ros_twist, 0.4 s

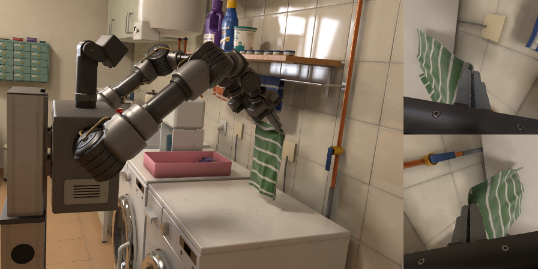R 711 -33 1174, 67 5 -74, -74 -5 -67, 2. L 711 131 1173, 67 -2 -74, 74 -2 67, 2. Base. Camera -50 -1242 1375, 36 92 -18, 93 -35 8

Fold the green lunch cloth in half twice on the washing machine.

right_twist: {linear: {x: 0.001, y: 0.000, z: 0.000}, angular: {x: 0.00, y: 0.00, z: 0.00}}
right_gripper: {position: 0.000}
left_twist: {linear: {x: 0.000, y: -0.001, z: -0.001}, angular: {x: 0.00, y: 0.00, z: 0.00}}
left_gripper: {position: 0.005}
cmd_vel: {linear: {x: 0.000, y: 0.000}, angular: {z: 0.000}}
